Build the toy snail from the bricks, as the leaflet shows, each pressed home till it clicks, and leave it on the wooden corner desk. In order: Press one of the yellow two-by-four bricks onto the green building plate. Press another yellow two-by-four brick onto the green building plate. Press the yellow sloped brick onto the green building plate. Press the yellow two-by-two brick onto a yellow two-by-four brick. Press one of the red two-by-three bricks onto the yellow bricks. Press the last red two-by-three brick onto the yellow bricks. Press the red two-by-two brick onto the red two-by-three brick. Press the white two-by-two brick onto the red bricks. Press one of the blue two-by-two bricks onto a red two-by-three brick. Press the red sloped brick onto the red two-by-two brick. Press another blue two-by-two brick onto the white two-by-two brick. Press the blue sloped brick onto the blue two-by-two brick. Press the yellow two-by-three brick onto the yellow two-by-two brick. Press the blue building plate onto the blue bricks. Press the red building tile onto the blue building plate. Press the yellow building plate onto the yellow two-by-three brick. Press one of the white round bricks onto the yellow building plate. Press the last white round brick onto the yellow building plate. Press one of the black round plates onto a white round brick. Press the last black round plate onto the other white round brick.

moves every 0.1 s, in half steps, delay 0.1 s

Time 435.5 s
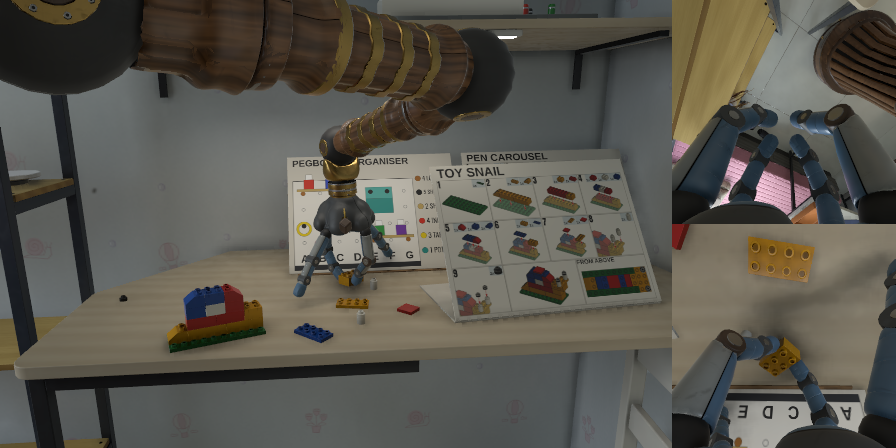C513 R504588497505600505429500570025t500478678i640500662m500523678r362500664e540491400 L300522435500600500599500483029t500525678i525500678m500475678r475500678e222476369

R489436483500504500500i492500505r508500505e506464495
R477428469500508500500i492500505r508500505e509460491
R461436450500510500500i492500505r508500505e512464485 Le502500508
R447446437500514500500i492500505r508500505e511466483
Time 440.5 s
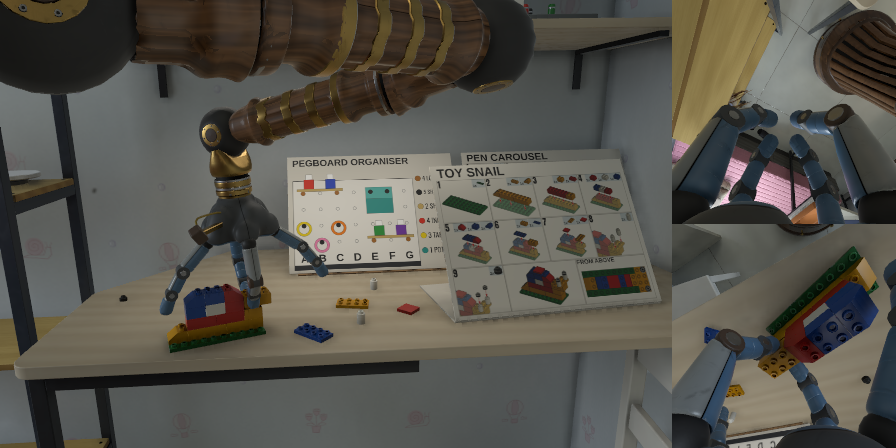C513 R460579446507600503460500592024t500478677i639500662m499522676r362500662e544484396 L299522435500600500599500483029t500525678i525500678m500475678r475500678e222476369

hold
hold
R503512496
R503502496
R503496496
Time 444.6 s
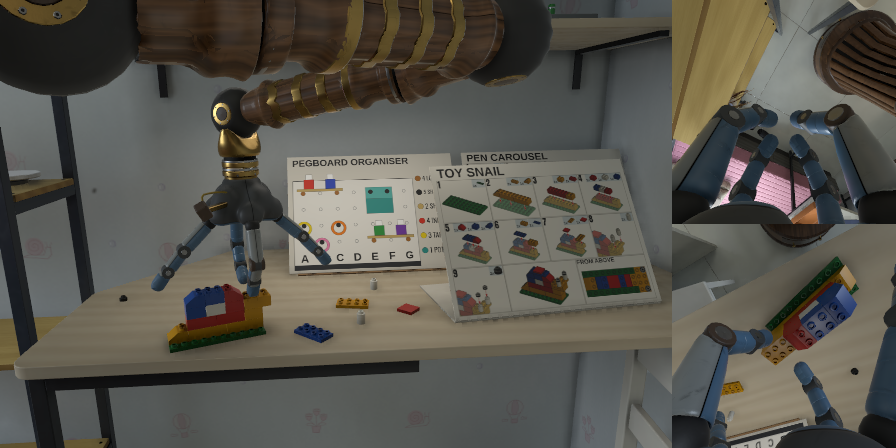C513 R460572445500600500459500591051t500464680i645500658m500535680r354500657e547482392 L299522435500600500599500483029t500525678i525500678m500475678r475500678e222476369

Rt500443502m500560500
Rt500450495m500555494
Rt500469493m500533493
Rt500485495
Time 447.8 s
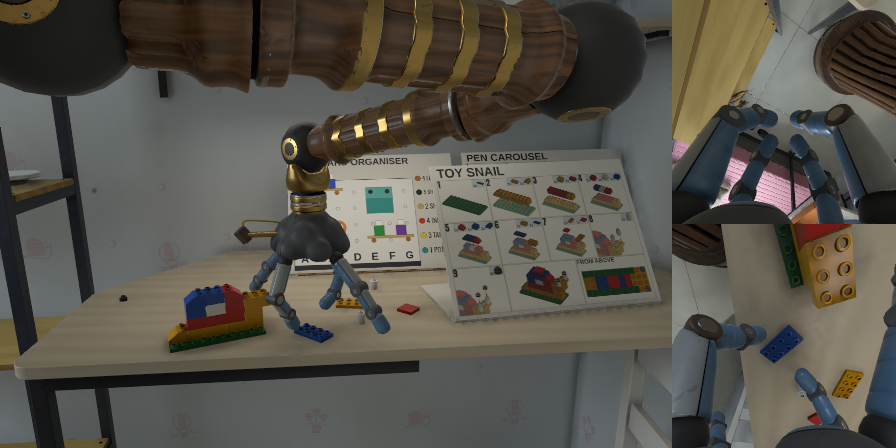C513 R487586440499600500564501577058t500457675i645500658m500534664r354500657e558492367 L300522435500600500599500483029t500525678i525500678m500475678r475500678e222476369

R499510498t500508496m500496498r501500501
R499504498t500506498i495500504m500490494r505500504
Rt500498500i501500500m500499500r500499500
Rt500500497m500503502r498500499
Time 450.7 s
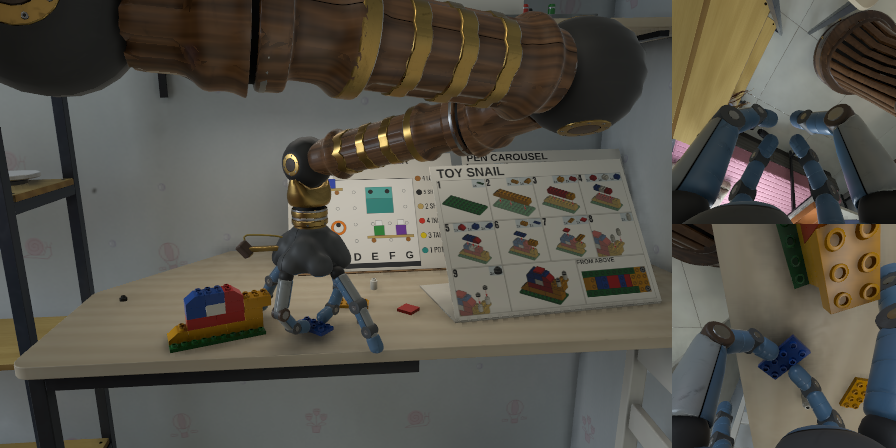C513 R488590439500600500565500576025t500478662i631500668m500523662r369500669e558495366 L300522435500600500599500483029t500525678i525500678m500475678r475500678e222476369

R476426510500496500500
R456432520500484500500i494500503r506500504
R439442525498472501500i495500503
R425456525498466501500e468476577
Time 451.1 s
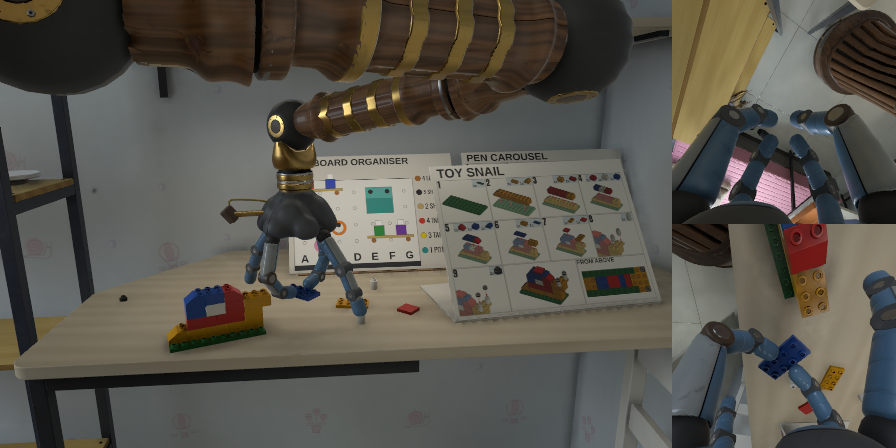C513 R480576442500600501559500581025t500478662i623500673m500523662r377500673e557487371 L300522435500600500599500483029t500525678i525500678m500475678r475500678e222476369

R419466521500462500500e462478580
R414476513500458500500e458484580
R415482505500454500500
R424486496500448500500
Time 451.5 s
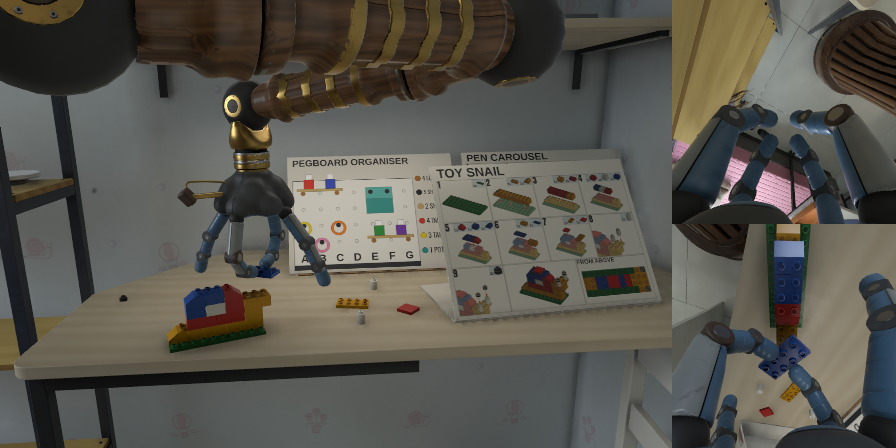C513 R462569447500600500531500595025t500478662i621500675m500523662r378500674e549482388 L299522435500600500599500483029t500525678i525500678m500475678r475500678e222476369

R435490486501444502500
R450496476501440502500e476496532
R461500468501438502500e482494523
R477504469498446501500
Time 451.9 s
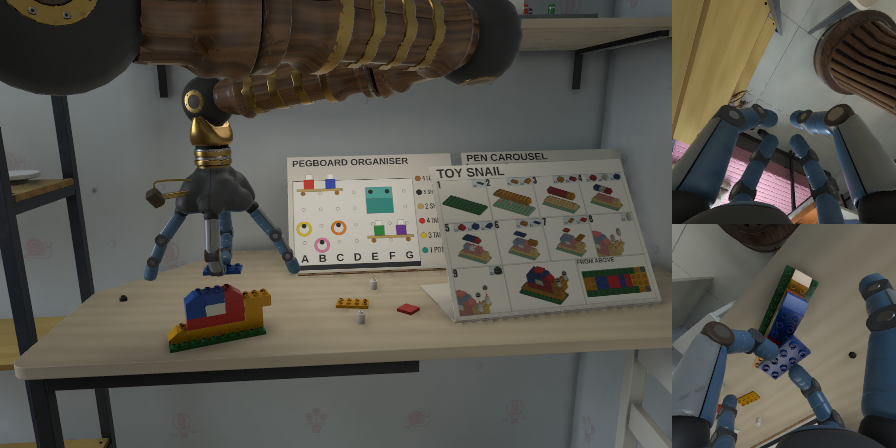C513 R449567444501600500493500600025t500478662i621500675m500523662r378500674e542481399 L299522435500600500599500483029t500525678i525500678m500475678r475500678e222476369

R489508474498458501500
R496512484501476502500
R501516493
hold
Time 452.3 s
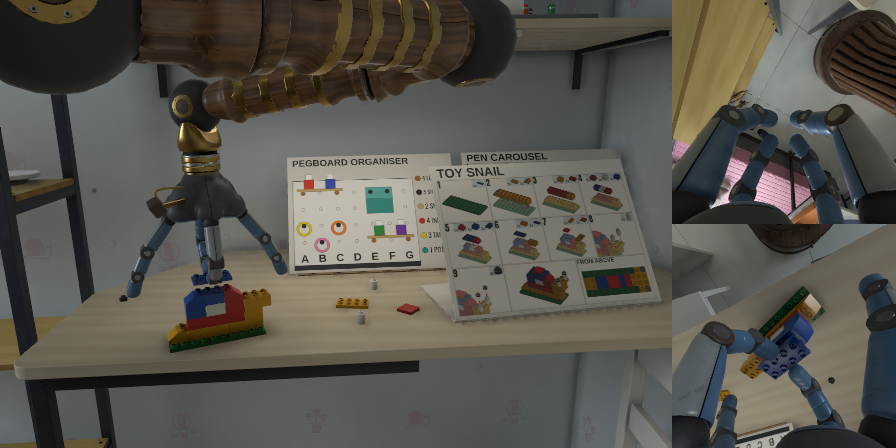C513 R445570439500600500460500592025t500478662i621500675m500523662r378500674e541482401 L299522435500600500599500483029t500525678i525500678m500475678r475500678e222476369

hold
hold
R501504497
R502508499
R504506498
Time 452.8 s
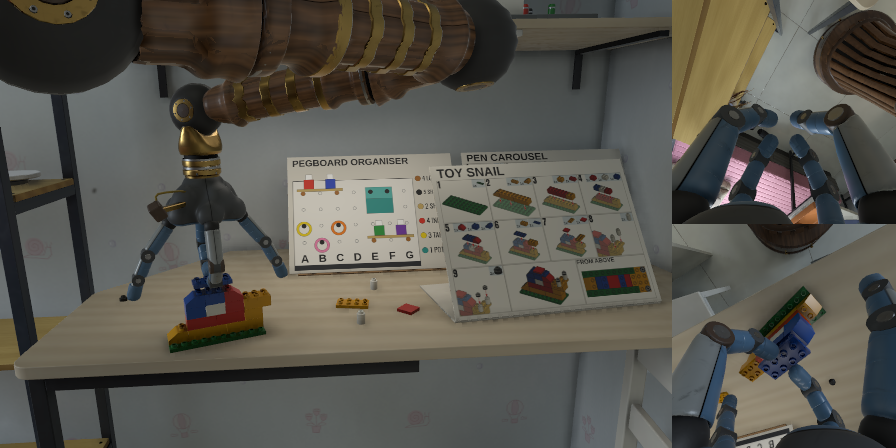C513 R445571439500600500461500592025t500478662i621500675m500523662r378500674e541483401 L299522435500600500599500483029t500525678i525500678m500475678r475500678e222476369

R504504498
R501502497500500500500
hold
hold
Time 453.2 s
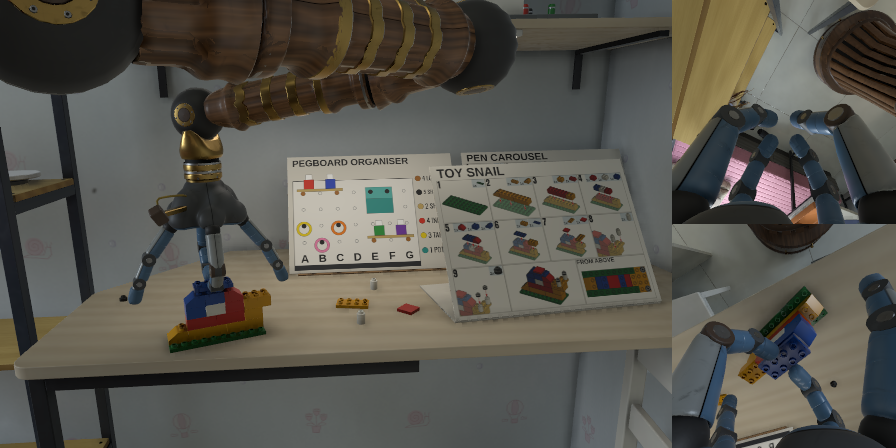C513 R446572439500600500461500592025t500478662i621500675m500523662r378500674e541484401 L299522435500600500599500483029t500525678i525500678m500475678r475500678e222476369

hold
Rt500505497i501500499m500494497
R504502498500498500500t500507496i499500500m500490495r502500500
R504506498i497500501m500490494r503500501
R502508499i496500502m500488493r504500502
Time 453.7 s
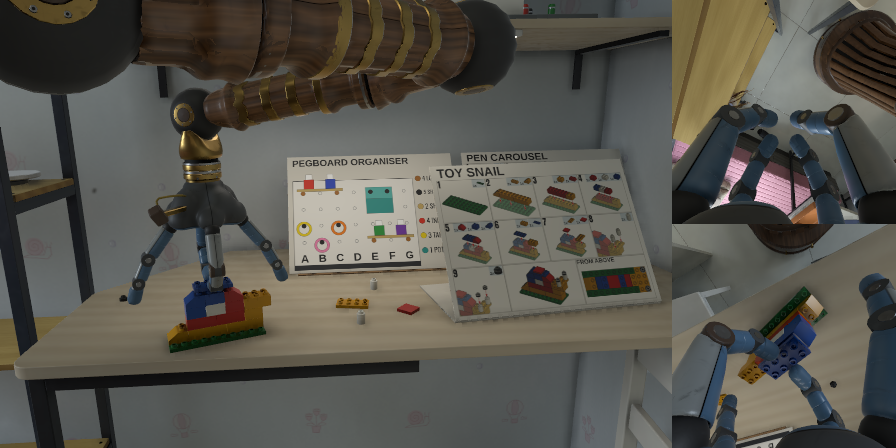C513 R446572439500600500461500592025t500478662i621500674m500523662r378500674e541484401 L299522435500600500599500483029t500525678i525500678m500475678r475500678e222476369

R501506497t500507496r503500502
Ri497500501
Rt500507495i498500501r502500501
hold
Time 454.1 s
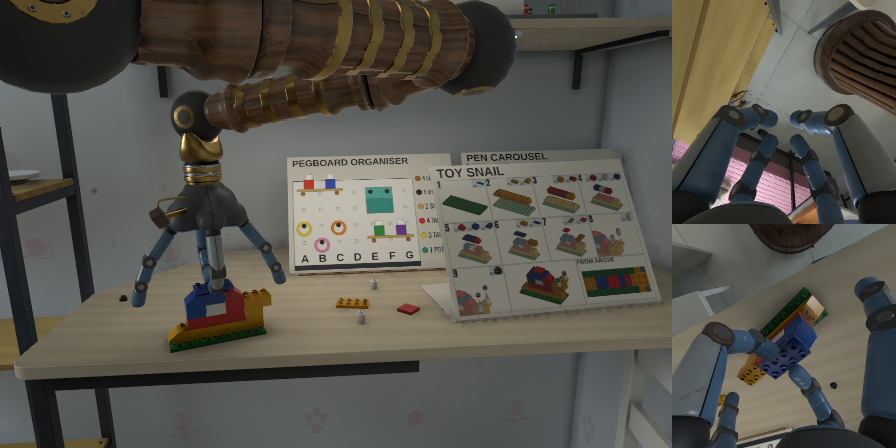C513 R446573439500600500460500592025t500478662i616500676m500523662r383500677e541484401 L299522435500600500599500483029t500525678i525500678m500475678r475500678e222476369

Rt500506497m500491495
R501502497t500502499m500497499
Rt500499500m500501500r499500500
R501500497
R501498497t500498500m500503500
Rt500497500m500503500
Rt500493500i512500494m500507500r490500494
Rt500492501i520500489m500508501r481500488
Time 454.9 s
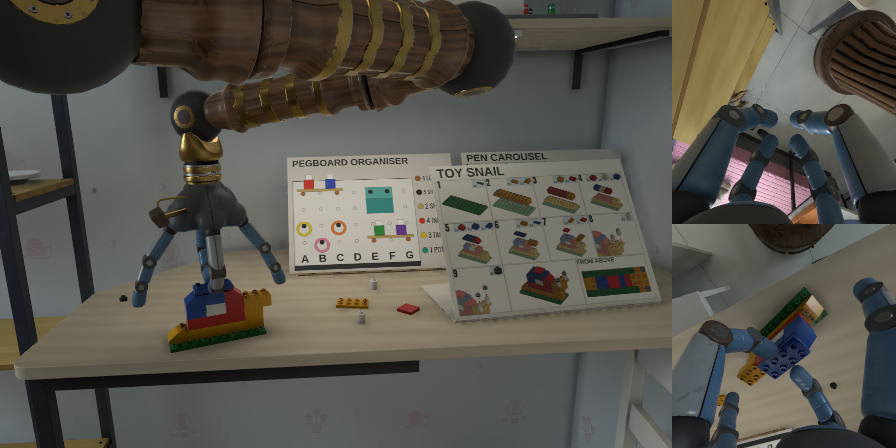C513 R446573439500600500460500592030t500475662i616500677m500525662r382500677e541484401 L299522435500600500599500483029t500525678i525500678m500475678r475500678e222476369

Ri520500488r480500487
Ri517500488r483500488
R502496499t500501500i512500491m500499500r490500492
R502492499i508500494r493500494
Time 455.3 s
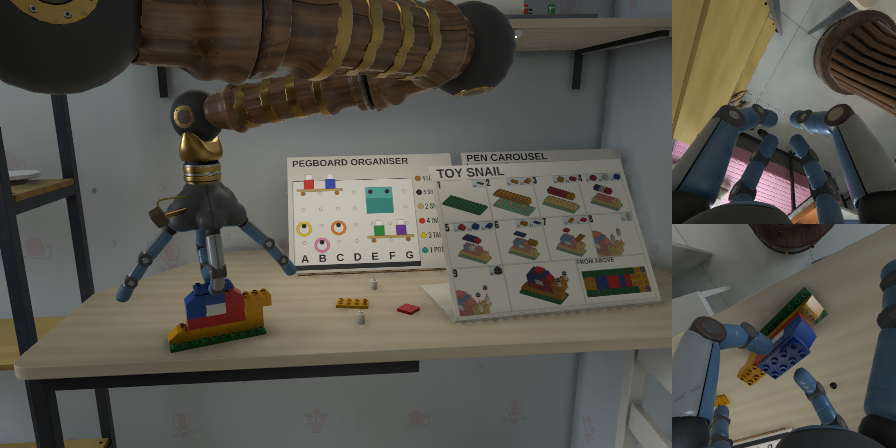C513 R446573439500600500460500592044t500468663i640500663m500532663r360500662e541484401 L299522435500600500599500483029t500525678i525500678m500475678r475500678e222476369

R501486497
R501478497i501500499r497500498e501482502
R501478497
R501494497
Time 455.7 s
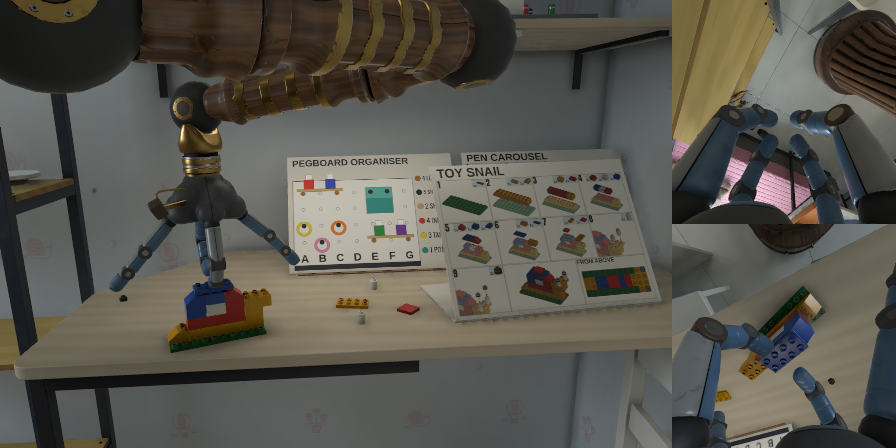C513 R446569440500600500460500592041t500470663i645500659m500531663r354500657e541482401 L299522435500600500599500483029t500525678i525500678m500475678r475500678e222475369

R502506499i502500498
R504506498
hold
Ri503500497
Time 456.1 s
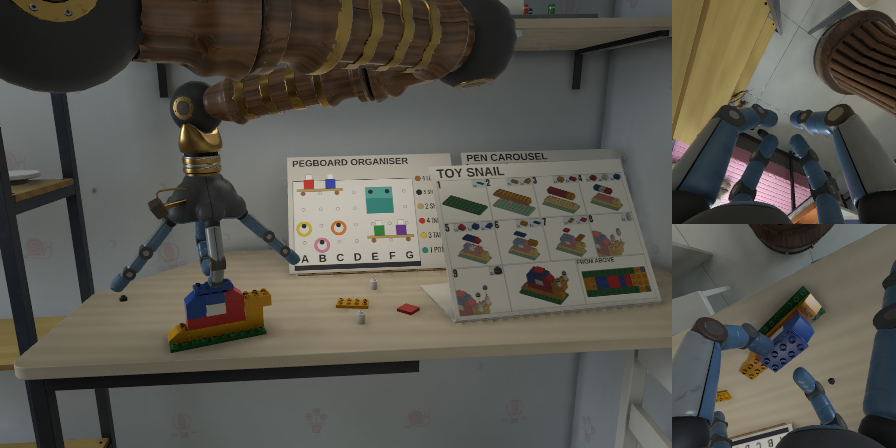C513 R446570440500600500460500592041t500470663i644500660m500531663r354500657e541482401 L299522435500600500599500483029t500525678i525500678m500475678r475500678e222475369

R501498497
Rt500505500i502500498m500496500
R502498499t500510500m500490500
Rt500512500m500488500
Rt500512500m500488500
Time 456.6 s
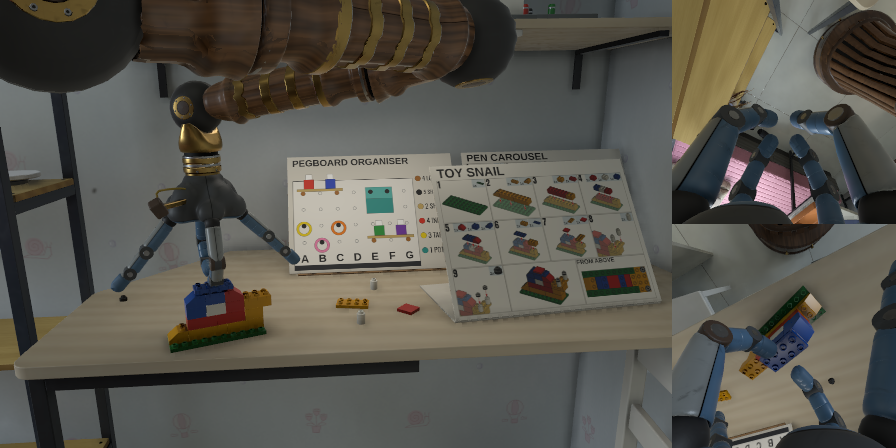C513 R446570440500600500460500592028t500477663i643500660m500525663r354500657e541482401 L299522435500600500599500483029t500525678i525500678m500475678r475500678e222475369

R503500496t500501499m500497498
R503502496t500505496i500500499m500490494r503500502
R503504496t500503500i503500497m500496500r500499500
R501504497t500504499i503500497m500496498r501500501
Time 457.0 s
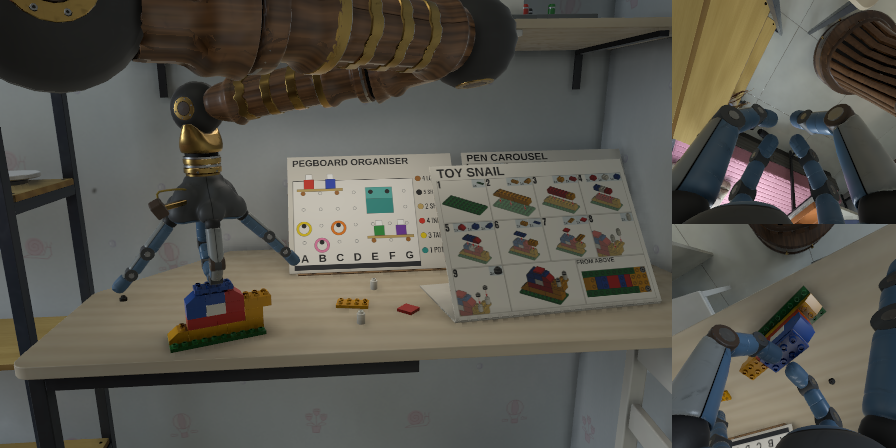C513 R446570440500600500460500592013t500483661i642500661m500517661r355500658e541482401 L299522435500600500599500483029t500525678i525500678m500475678r475500678e222475369

R501508497t500507496i501500499m500490493r506500505
R501518497t500499501i505500495m500501501r500500499
R504524498t500501500i503500497m500497500r502500501
R502524499t500503499i500499500m500494497r507500505
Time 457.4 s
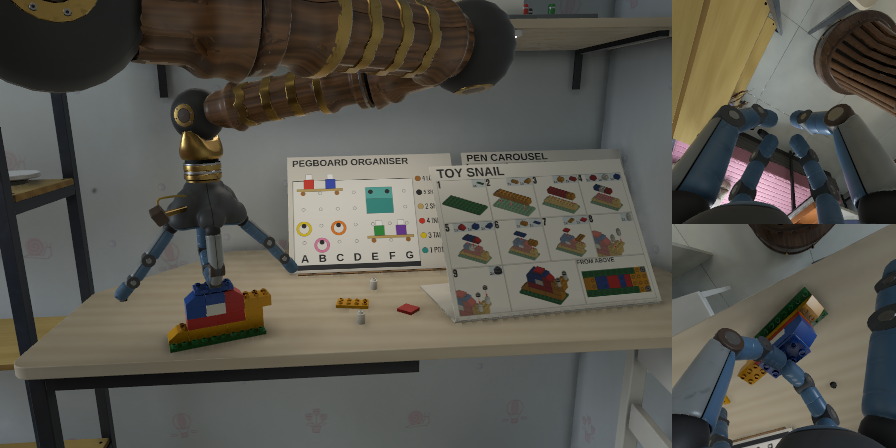C513 R446573439500600500460500592000t500490658i640500663m500508657r358500661e541484401 L299522435500600500599500483029t500525678i525500678m500475678r475500678e222475369

R504528498t500501501i495500504m500497500r508500506
R502522499i494500505m500500501r508500506
Ri494500504m500499501r508500505
Rt500500503i496500503r508500505
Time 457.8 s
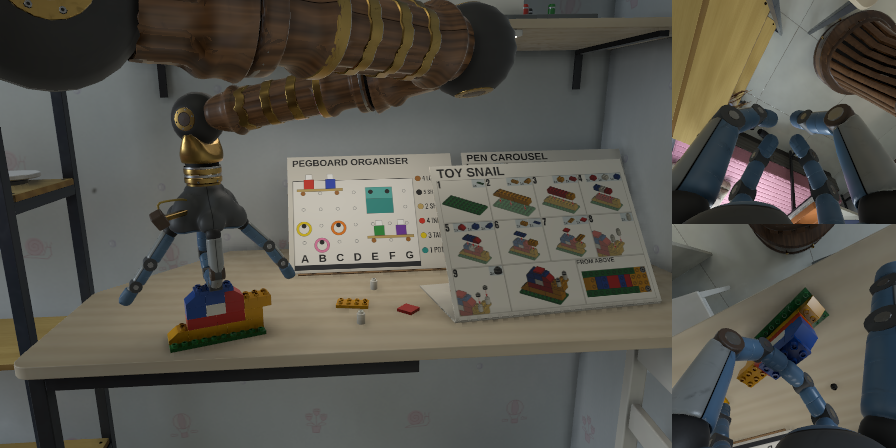C513 R446574439500600500460500592000t500492655i634500667m500506655r365500666e541485401 L299522435500600500599500483029t500525678i525500678m500475678r475500678e222475369

Rt500501503i497500502m500497501r508500505
R502512499t500500502m500499501
R502498499t500492505i504500497m500508504r495500497
R502488499t500486505i513500490m500520507r487500491e500486500 Le502500504
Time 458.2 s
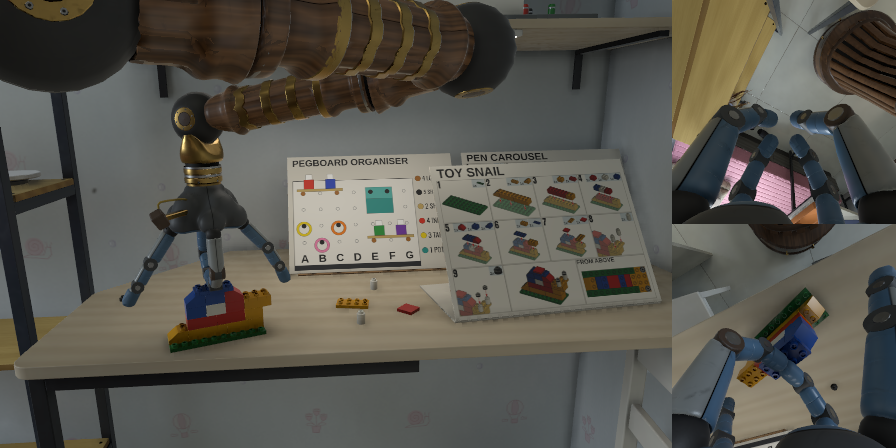C513 R446574439500600500460500592000t500491656i629500671m500507655r374500672e541485401 L299522435500600500599500483029t500525678i525500678m500475678r475500678e222476370

R504486498t500481505i513500490m500520505r485500490
R503484496t500482504i509500492m500519504r489500492
R507476496500502500500i506500494r492500494
R521472502500506500500t500495501i504500496r495500496
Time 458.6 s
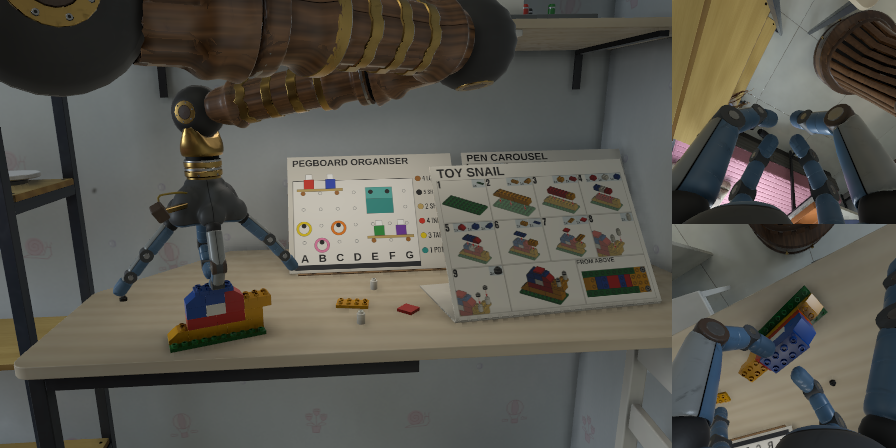C513 R446571440500600500460500592035t500472662i642500661m500527661r359500662e541482401 L299522435500600500599500483029t500525678i525500678m500475678r475500678e222476369

R549480513500514500500
R574490518500522500500
R592498522500528500500r499500499e539496440
R598500524500530500500e538492438
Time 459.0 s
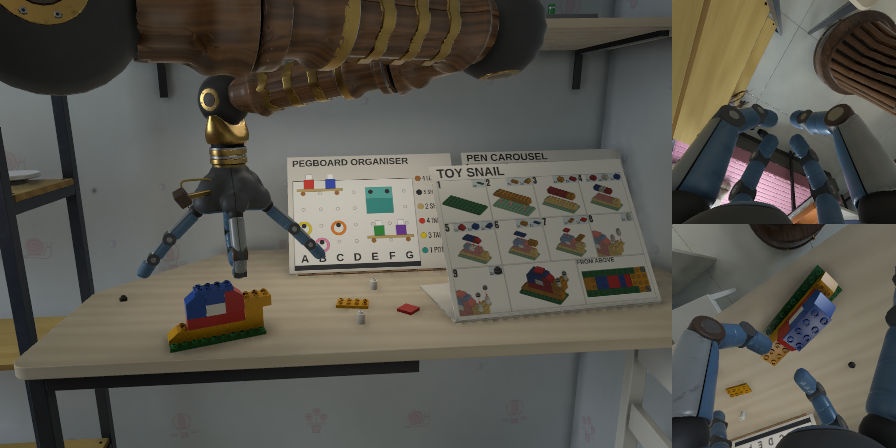C513 R458567443500600500473500596046t500467663i646500657m500533663r355500658e546480393 L299522435500600500599500483029t500525678i525500678m500475678r475500678e222476369

R598502524500528500500e530496444
R598502524502528499500e526502446
R598502524502530499500e524498450
R599504526502530499500e518498457
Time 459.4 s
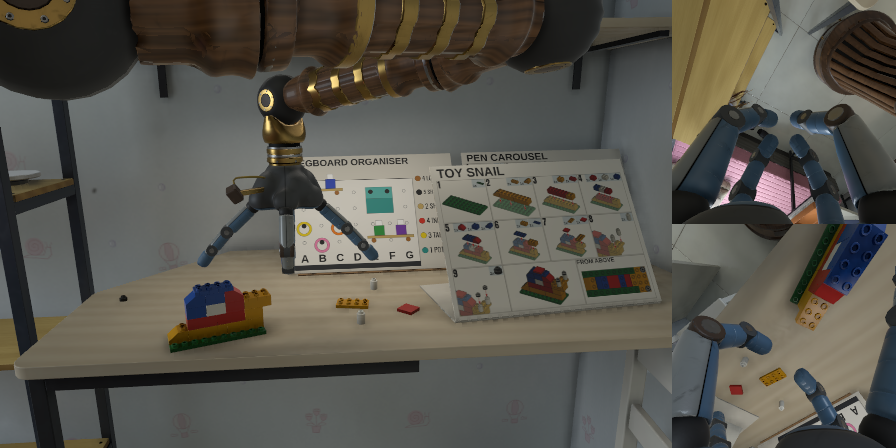C513 R480568449499600500495500600046t500467663i646500657m500533663r354500657e554479379 L299522435500600500599500483029t500525678i525500678m500475678r475500678e222476369

R599506526501528497500e514502466
R598510524499528498500e510508472
R598510524502530499500e511508469
R595516523502530499500e507512478
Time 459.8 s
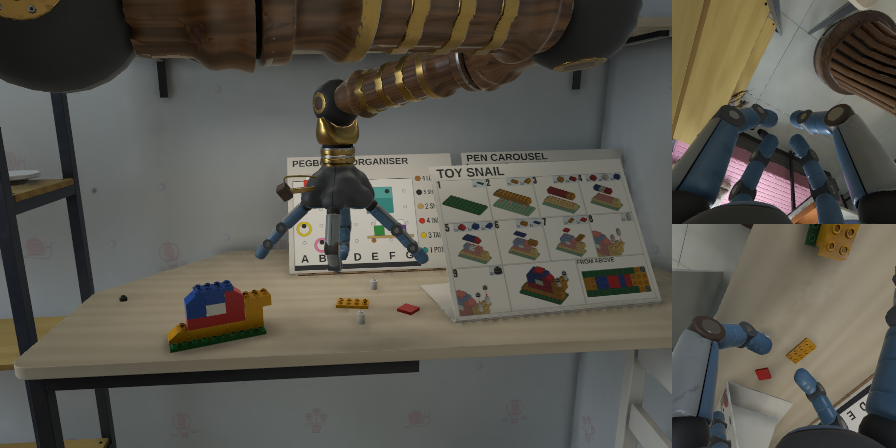C513 R503569455500600499518501598046t500467663i646500657m500533663r354500657e558480370 L300522435500600500599500483029t500525678i525500678m500475678r475500678e222475369

R593518524502528499500e506514486
R590528526502526499500e503520489
R584542524501524497500e500524500
R570556518501522497500e497536504
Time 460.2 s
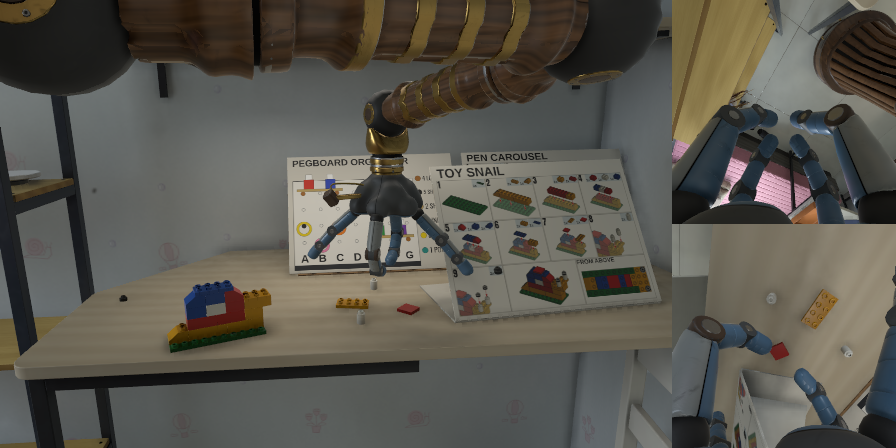C513 R523575461499600500539501592046t500467663i646500657m500533663r354500657e559483365 L300521435500600500599500483029t500525678i525500678m500475678r475500678e222476369

R546558510502514499500e496536506
R524552503502508499500
R507540501
R500520500
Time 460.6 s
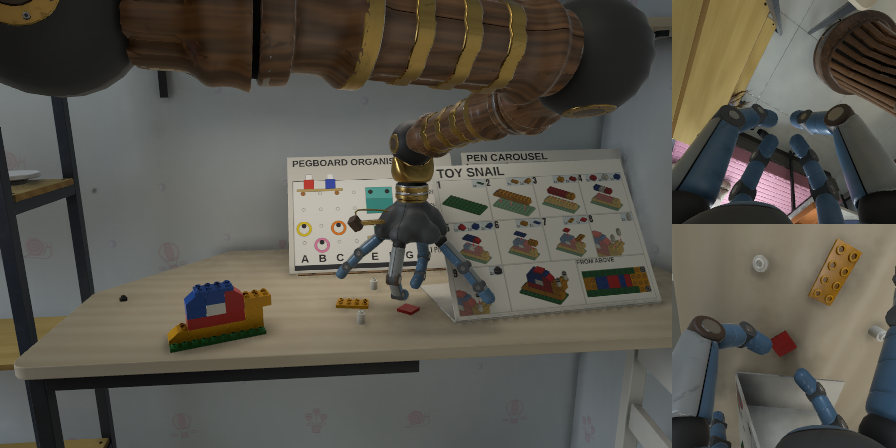C513 R533587463499600499548501588046t500467663i646500657m500533663r354500657e559491365 L300522435500600500599500483029t500525678i525500678m500475678r475500678e222476369

R497510499
hold
hold
hold
hold
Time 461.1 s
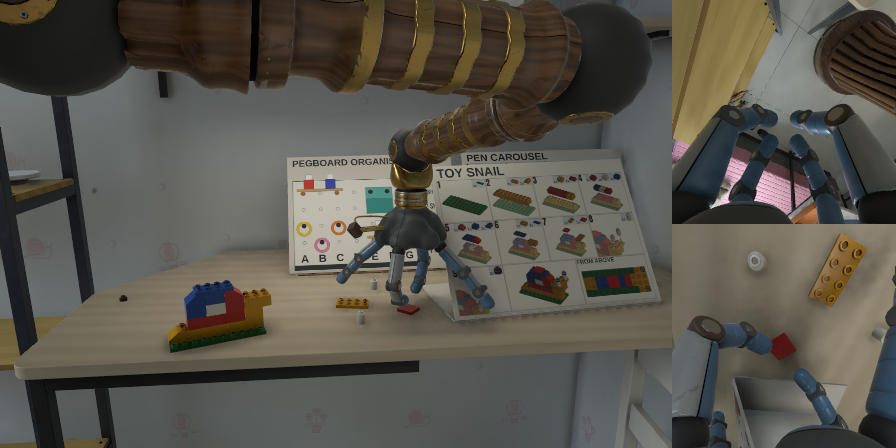C513 R533589464500600500548500588046t500467663i646500657m500533663r354500657e559492366 L300522435500600500599500483029t500525678i525500678m500475678r475500678e222476369

R496508493
R496518488
R498524492
R501522497
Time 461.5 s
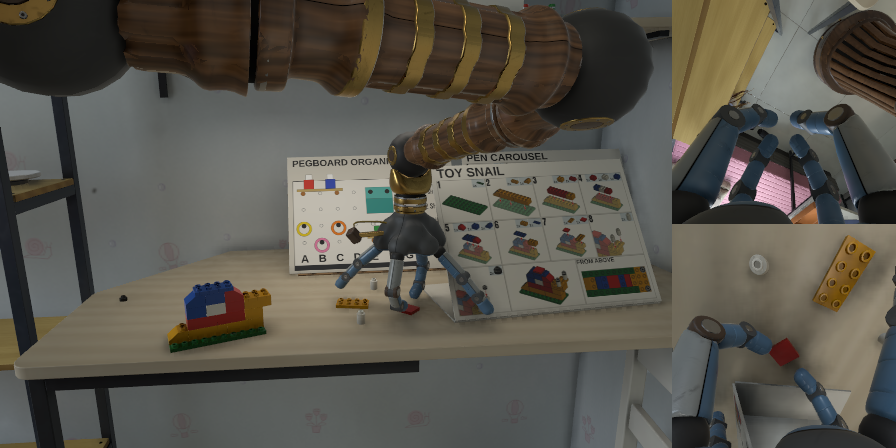C513 R532591463500600500548500588046t500467663i646500657m500533663r354500657e559494365 L300522435500600500599500483029t500525678i525500678m500475678r475500678e222476369

R501516497
R500510496
R501504497500500500500
hold
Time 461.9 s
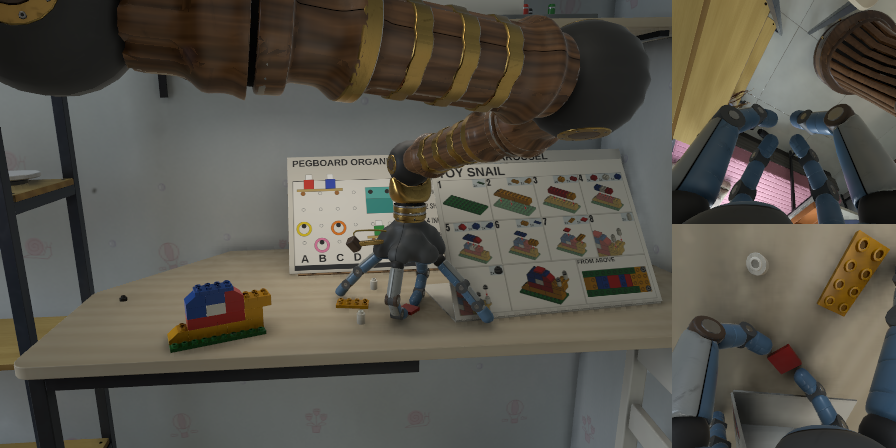C513 R532595462500600500548500588046t500467662i646500657m500533662r354500657e558496365 L300522435500600500599500483029t500525678i525500678m500475678r475500678e222476369

hold
Rt500504500m500496500
hold
Rm500496500
Rt500504501m500496501
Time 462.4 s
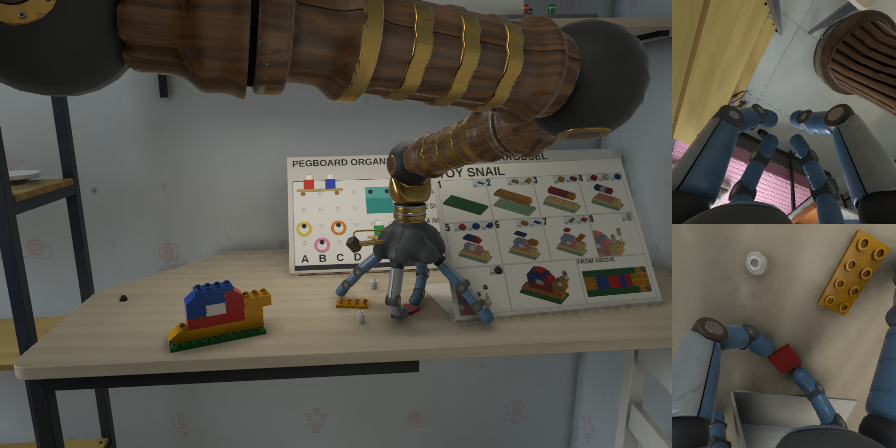C513 R532595462500600500548500588039t500471662i646500657m500530662r354500657e558496365 L300522435500600500599500483029t500525678i525500678m500475678r475500678e222476369

Rt500505501m500496501
Rm500495500
Rt500504500m500495500
Rt500505500m500495500
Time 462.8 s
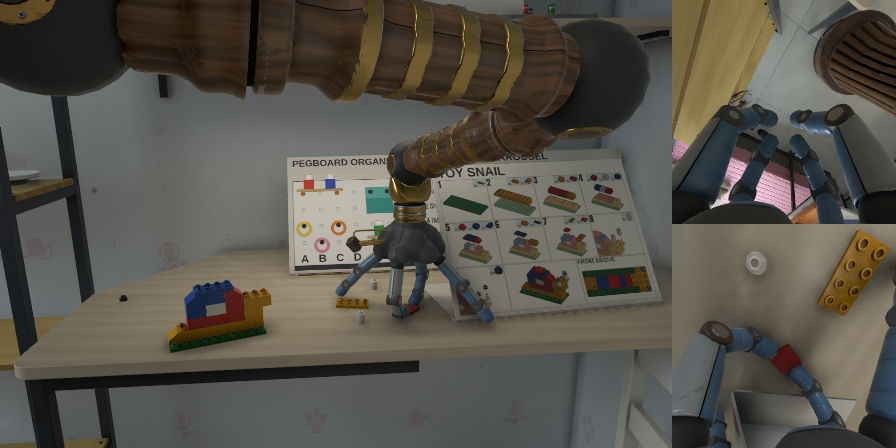C513 R532595462500600500548500588029t500476663i646500657m500525663r354500657e558496365 L300522435500600500599500483029t500525678i525500678m500475678r475500678e222476369

Rt500500499m500499499
Rt500501498i497500503m500496497r503500503
Rt500502497i494500505m500495496r507500506
Rt500503499i492500506r507500506
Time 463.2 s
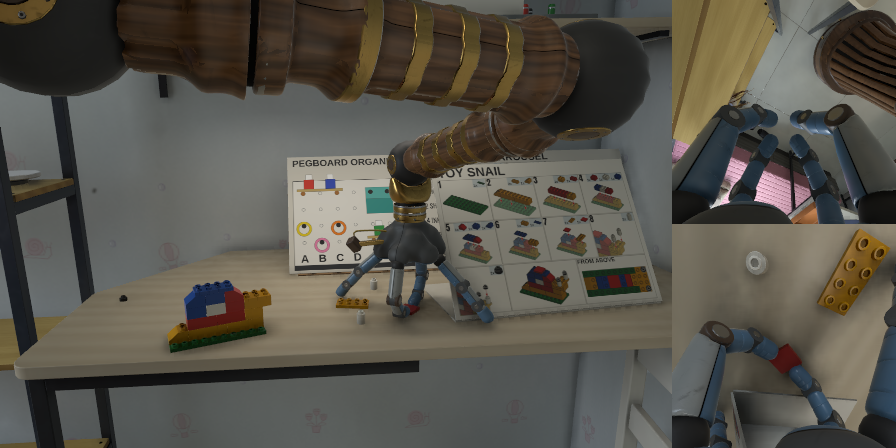C513 R532595462500600500548500588027t500476662i645500659m500524662r355500658e558496365 L300522435500600500599500483029t500525678i525500678m500475678r475500678e222476369

Rt500503499i492500506r507500506
Ri493500505m500495497r508500506
R501496497t500504498i493500505m500494497r508500506
R501490497i492500505m500493497
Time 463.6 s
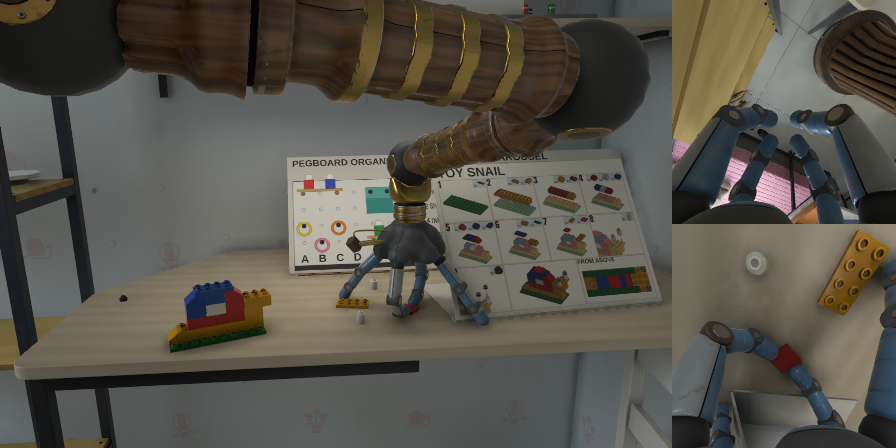C513 R532595462500600500548500588026t500477662i637500664m500523662r362500665e558496365 L300522435500600500599500483029t500525678i525500678m500475678r475500678e222476369

R499476498i492500505m500494497r508500505e500486504
R496460497t500504498i492500505m500494497r507500504e502474504
R487442496500496500500t500505497i493500504m500493496r507500504e502468504
R470428493500490500500i493500504r508500504e502460504
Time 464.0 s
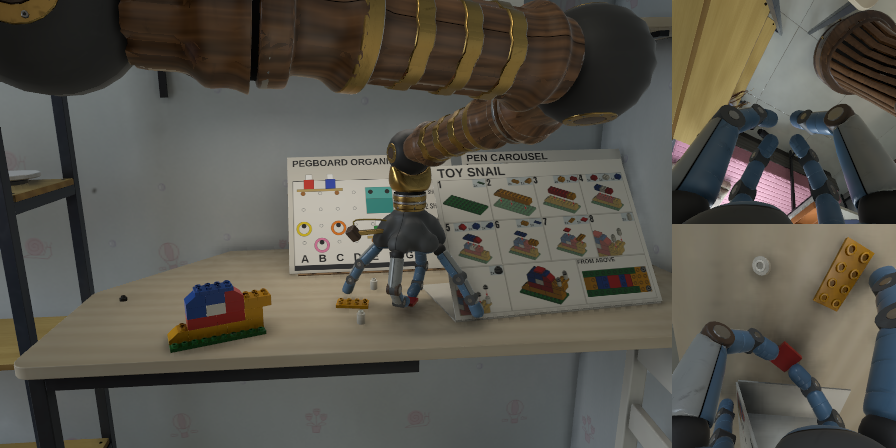C513 R532589462500600500548500588025t500478662i628500670m500522662r372500671e559492365 L300522435500600500599500483029t500525678i525500678m500475678r475500678e222476369

R448424486500486500500i494500504r508500504e501454506
R429430480498480501500i495500503r507500504
R417440475498476501500i494500503r506500503
R411452476498472501500i494500503e493472522
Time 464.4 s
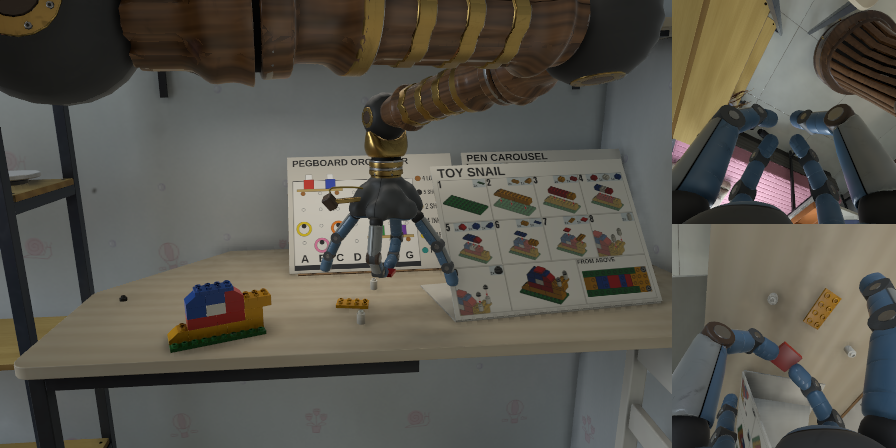C513 R519573459501600500536499593025t500478662i621500674m500522662r381500676e559483364 L300521435500600500599500483029t500525678i525500678m500475678r475500678e222476369

R406464474499470503500e492478524
R401470474499472503500e488484533
R402476472498472501500e487492536
R402480472498470501500e483494542
